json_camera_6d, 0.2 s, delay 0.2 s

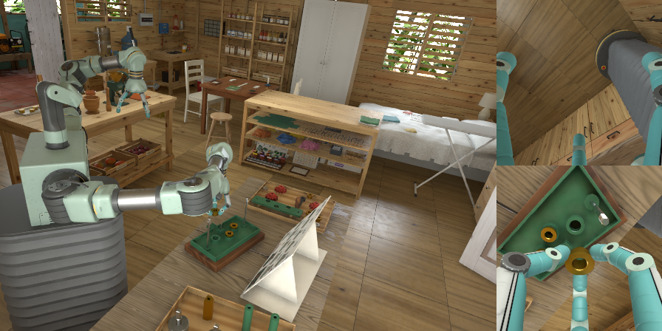R -126 172 1283, -10 90 43, -93 -25 29, 28, tips 0 -20 145, 19 11 146, -20 12 146. L -520 -259 1561, -11 90 43, 77 35 -54, 142, tips 0 82 147, 71 -41 147, -71 -41 147. Base. Camera 910, 10 -90 -43
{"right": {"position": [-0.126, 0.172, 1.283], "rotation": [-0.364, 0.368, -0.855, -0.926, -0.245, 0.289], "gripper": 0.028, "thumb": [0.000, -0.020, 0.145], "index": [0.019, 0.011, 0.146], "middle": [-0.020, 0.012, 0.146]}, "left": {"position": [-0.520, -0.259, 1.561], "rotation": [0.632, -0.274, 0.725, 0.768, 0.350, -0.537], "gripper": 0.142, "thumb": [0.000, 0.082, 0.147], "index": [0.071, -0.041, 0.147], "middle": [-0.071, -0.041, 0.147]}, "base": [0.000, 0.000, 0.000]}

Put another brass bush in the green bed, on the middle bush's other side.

{"right": {"position": [-0.129, 0.237, 1.325], "rotation": [-0.356, 0.368, -0.859, -0.929, -0.241, 0.281], "gripper": 0.013, "thumb": [0.000, -0.006, 0.139], "index": [-0.003, 0.002, 0.135], "middle": [0.002, 0.002, 0.134]}, "left": {"position": [-0.519, -0.259, 1.561], "rotation": [0.632, -0.273, 0.726, 0.768, 0.351, -0.536], "gripper": 0.142, "thumb": [0.000, 0.082, 0.147], "index": [0.071, -0.041, 0.147], "middle": [-0.071, -0.041, 0.147]}, "base": [0.000, 0.000, 0.000]}
